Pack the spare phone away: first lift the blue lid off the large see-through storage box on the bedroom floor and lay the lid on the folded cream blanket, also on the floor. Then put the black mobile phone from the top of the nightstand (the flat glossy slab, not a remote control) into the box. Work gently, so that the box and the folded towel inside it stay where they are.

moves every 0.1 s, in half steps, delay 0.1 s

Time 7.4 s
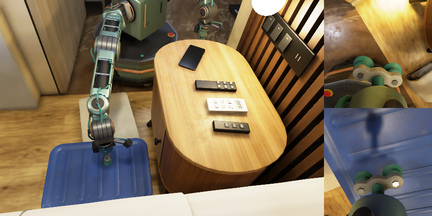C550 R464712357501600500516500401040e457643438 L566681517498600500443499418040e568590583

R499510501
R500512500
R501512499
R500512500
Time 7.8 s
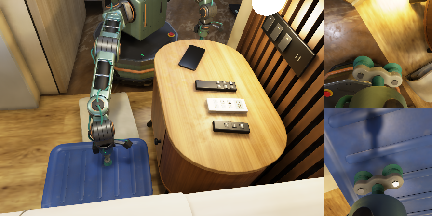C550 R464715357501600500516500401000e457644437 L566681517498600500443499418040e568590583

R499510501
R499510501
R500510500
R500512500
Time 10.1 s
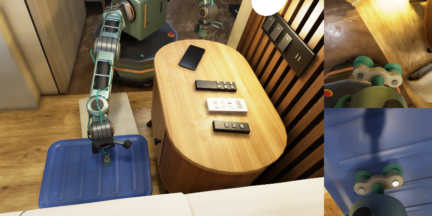C550 R463708358501600500512500401000e457640438 L566682517498600500443499418040e568590583

R494416530500526500500
R488424551499534501500
R477446574499536501500
R468476590500538500500
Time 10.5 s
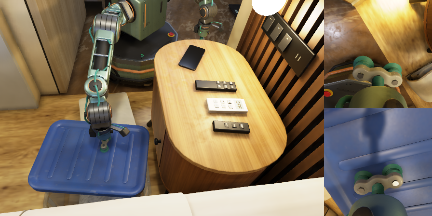C550 R461695368502600499490499400000e458617446 L566681517498600500443499418040e568590583

R465506599501538501500
R468524599501538501500
R470534597501536501500
R471536596501536501500
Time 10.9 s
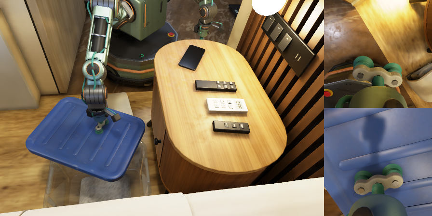C550 R453700390502600499460500408000e456601455 L566682517498600500443499418040e568590583

R478532597501538501500e480460533
R485528601501538501500
R493520605501536501500
R503510606501536501500
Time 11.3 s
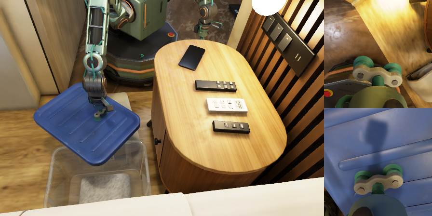C550 R450706409502600498438500421000e451593462 L566682517498600500443499418040e568590583

R518494604501536501500e526456549
R528484599501536501500e559458552
R536494591501536501500e558470540
R541520582501536501500e537488518
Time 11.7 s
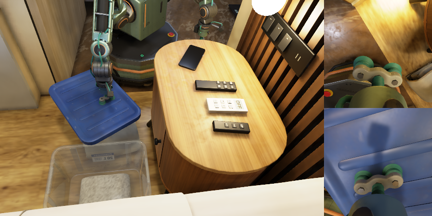C550 R455704429501600498419499441000e459585472 L566681517498600500443499418040e568590583

R534554564503536500500e521516484
R523580546503534500500
R514598526503530500500
R509602514500522500500
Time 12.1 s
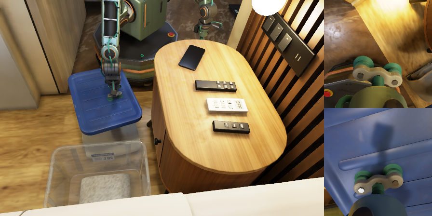C550 R460720439501600499407500464000e462592464 L566681517498600500443499418040e568590583

R502604504499512501500
R499602499
R496586496
R497566497
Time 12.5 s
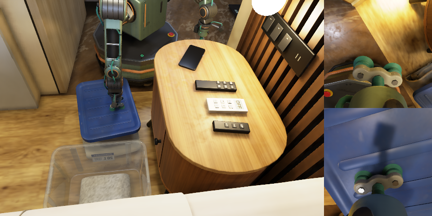C550 R460741440500600498405500469000e464610450 L566682517498600500443499418040e568590583

R499544499
R500530500
R503514500
R501504501
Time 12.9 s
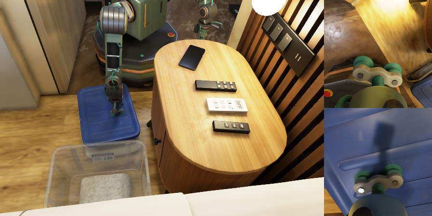C550 R460748439500600498405500469000e464617446 L566682517498600500443499418040e568590583

hold
hold
R500498500501500501500
hold
R499502499
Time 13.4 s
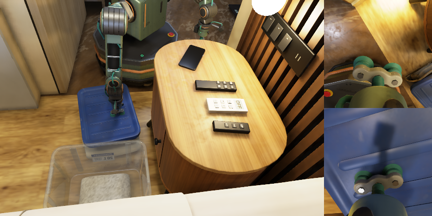C550 R460748440500600498405500469000e464617446 L566682517498600500443499418040e568590583

R499508499
R500512500
R501510499
R501508499
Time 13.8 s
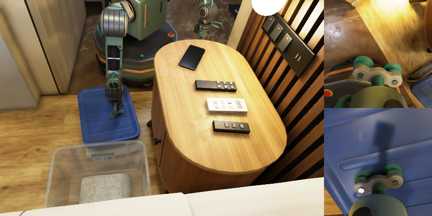C550 R460751439500600498405500469000e465620445 L566682517498600500443499418040e568590583

R500510500
R500510500
R500510500
R500512500
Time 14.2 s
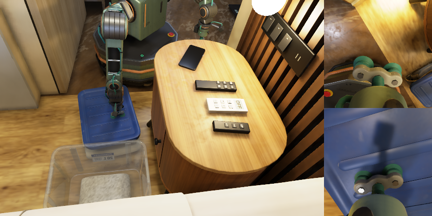C550 R460752439500600499405500469000e465621444 L566681517498600500443499418040e568590583

R500498500
R500496500
hold
hold
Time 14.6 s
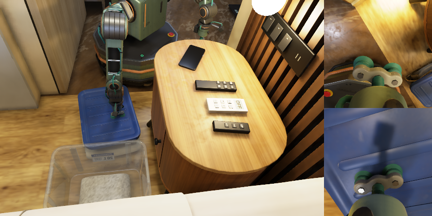C550 R460752439500600499405500469000e465621444 L566682517498600500443499418040e568590583

hold
hold
R500498500500500500530
R500494500
R501482501
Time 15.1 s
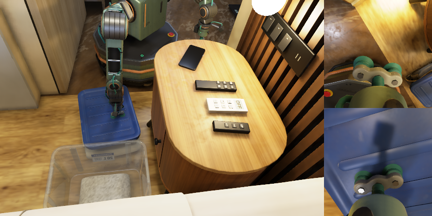C550 R460752439500600499405500469000e465621445 L566682517498600500443499418040e568590583

R500468503
R499450501
R499432499
R503410500500496500500
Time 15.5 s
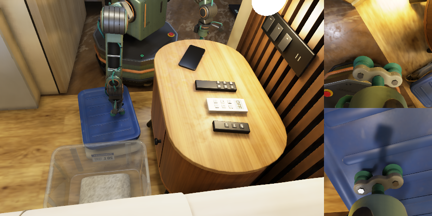C550 R460744440500600499405500469040e464611449 L566682517498600500443499418040e568590583

R506396503500490500500
R504390501500484500500
R503388500500480500500
R499388499500478500500
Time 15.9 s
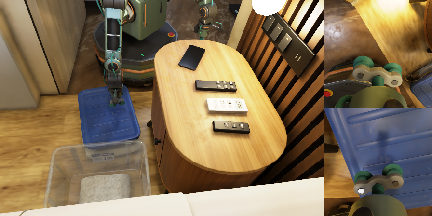C550 R461723440501600498408500461040e464592465 L566682517498600500443499418040e568590583

R497390500501478501500
R496390499501480501500e523438595
R496388499501480501500e555452597
R499388499500478500500e570466592
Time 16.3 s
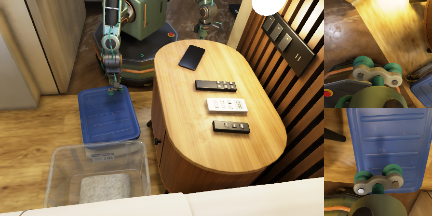C550 R460696440501600498416500446040e468578485 L566682517498600500443499418040e568590583

R500392497500478500500e571478582
R501392496501478501500e566490573
R504390498503478500500e556496566
R514390499501478499500e535494562
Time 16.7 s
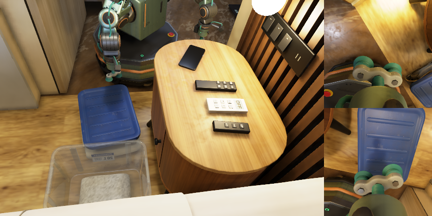C550 R461674440501600498425500434040e481575501 L566682517498600500443499418040e568590583

R528392499500478500500e525494556
R544398500501478501500e512492552
R561406502501478501500e499490548
R577420506501478499500e489490541
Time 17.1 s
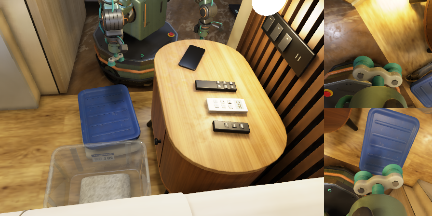C550 R469652440500600498436499423040e484573513 L566682517498600500443499418040e568590583

R591434508501478499500
R602448505501478499500
R610460502501478499500
R613472504501478499500
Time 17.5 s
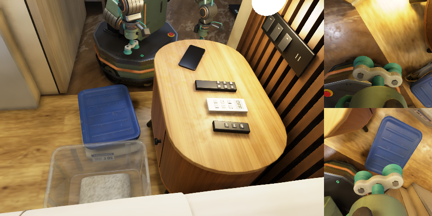C550 R489640441501600499449499414040e482572518 L566681517498600500443499418040e568590583

R615480506500480500500
R613484507500482500500
R615486506501486499500
R615486506
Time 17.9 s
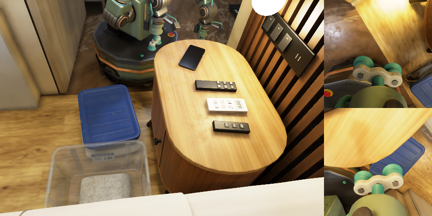C550 R510637443500600499459499409040e483573514 L566682517498600500443499418040e568590583

R613484507
R615482506
R613484504
R596496505
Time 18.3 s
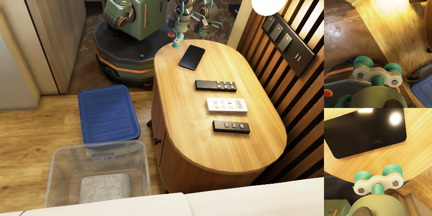C550 R533633444500600499461499408040e485576504 L566681517498600500443499418040e568590583

R572510504
R543522501
R518528501
R504520501
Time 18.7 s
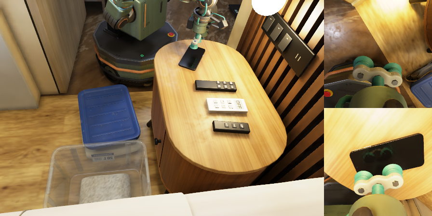C550 R546636445500600500461500408040e489579501 L566682517498600500443499418040e568590583

hold
hold
hold
R500502500499500499460
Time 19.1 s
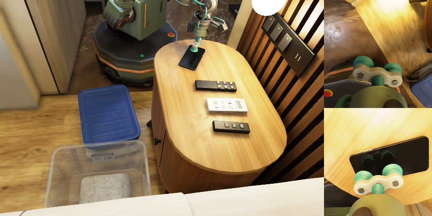C550 R546637445501600499461500408040e490579501 L566682517498600500443499418040e568590583

R499506499
R499510499
R499512499
R500512500
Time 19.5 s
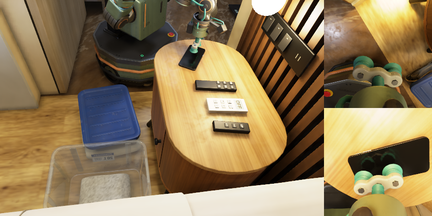C550 R545639444501600499461500408000e491579502 L566682517498600500443499418040e568590583

R501510499
R503510497
R500510497
R500510497
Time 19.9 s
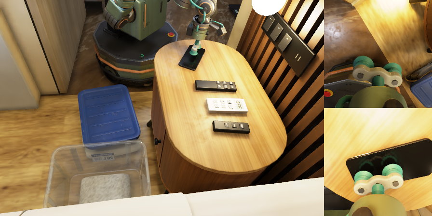C550 R546641444501600499461500408000e492580502 L566682517498600500443499418040e568590583

R501510499
R500510500
R500510500
R501512501
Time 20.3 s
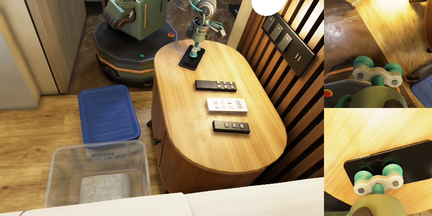C550 R546643444501600499461500408000e493580502 L566681517498600500443499418040e568590583

R501512501
R500512500
R500496500
hold
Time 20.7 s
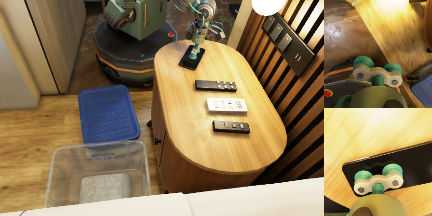C550 R546644444501600499461500408000e494580502 L566682517498600500443499418040e568590583

hold
hold
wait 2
R500488500
R499476499
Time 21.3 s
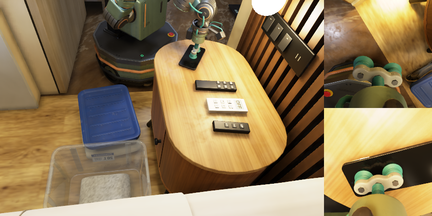C550 R546644444501600499461500408000e493580502 L566682517498600500443499418040e568590583

R488460495
R474452490
R450460481500498500500
R427480473499496501500
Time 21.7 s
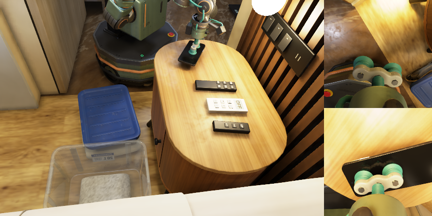C550 R541635442502600499461500408000e488578501 L566681517498600500443499418040e568590583

R407492465497492503500
R397494464496490504500
R394496462496490504500
R395496460496490504500
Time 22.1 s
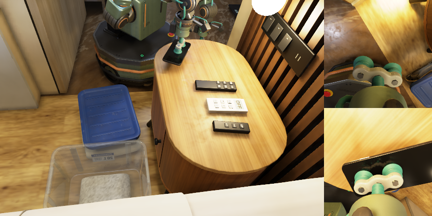C550 R520634434500600497467497406000e484575505 L566681517498600500443499418040e568590583

R396494456494490503500
R395494454494490503500
R396504450494490503500
R402516447494488503500
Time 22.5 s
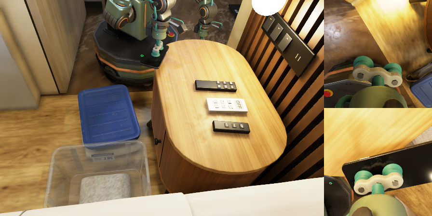C550 R501634426500600494473494404000e482575503 L566681517498600500443499418040e568590583

R410532444496488504500
R421546441496490504500
R437562439494490503500
R451574435493490502500
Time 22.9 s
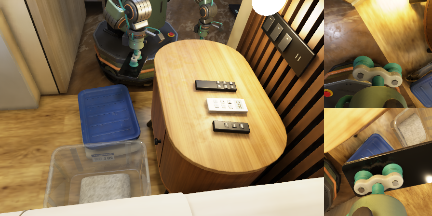C550 R482643413499600491482491402000e484579493 L566681517498600500443499418040e568590583

R468586435493490502500
R481594436494490503500
R488594437494490503500
R489592435493488502500
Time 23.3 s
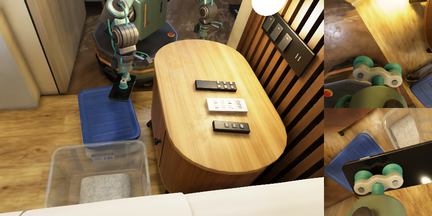C550 R477661400498599488489488401000e487588479 L566682517498600500443499418040e568590583

R486586433493488502500
R485584431493490502500
R483582430494490500500
R482584429494490500500
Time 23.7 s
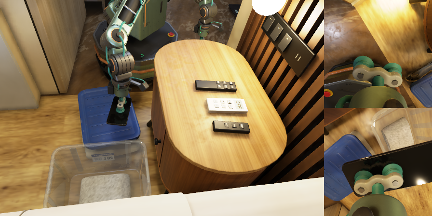C550 R474679386498599485497485401000e486600465 L566682517498600500443499418040e568590583

R482586426494490500500
R484586423492488500500
R486582421492488500500
R486576424493490499500
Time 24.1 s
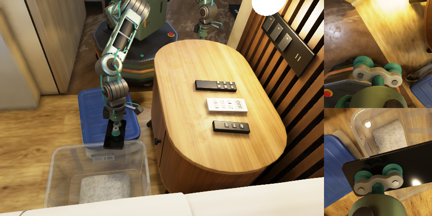C550 R471696370499598481505481402000e480616451 L566682517498600500443499418040e568590583

R488564434494490500500
R491552445493490499500
R494538459493492499500
R495528470494494500500
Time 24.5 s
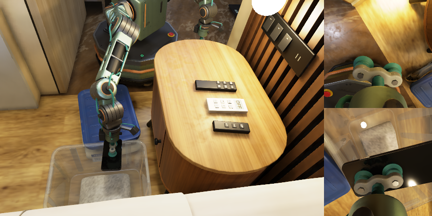C550 R468708359501598478511478403000e472630443 L566682517498600500443499418040e568590583

R498514485497496500500
hold
hold
hold
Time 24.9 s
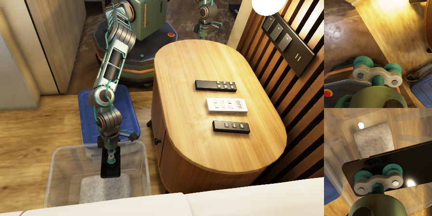C550 R468710357501597477513477404000e471632441 L566682517498600500443499418040e568590583

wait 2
Re494486503
R499500499e487478505
Re485476505
R500500500e485478505
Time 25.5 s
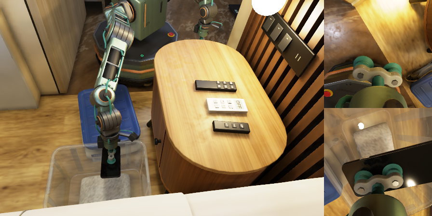C550 R468710357501597477513477403000e468629442 L566681517498600500443499418040e568590583

Re483480503
hold
hold
hold
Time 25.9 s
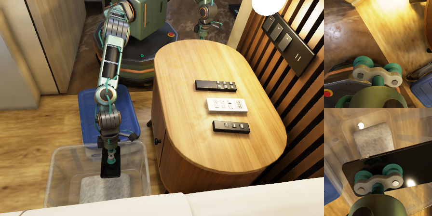C550 R468710357501597477513477404000e466627442 L566682517498600500443499418040e568590583

hold
R500512500500502503500
R499526499502504504500
R499546499502504504500
R496562499502504504500
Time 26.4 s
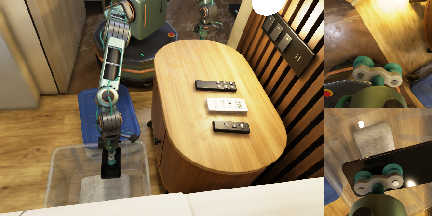C550 R468714357499598478512478403000e467631441 L566682517498600500443499418040e568590583

R499580499502504504500
R500592500502504504500
R501598501
R500598503500502500500
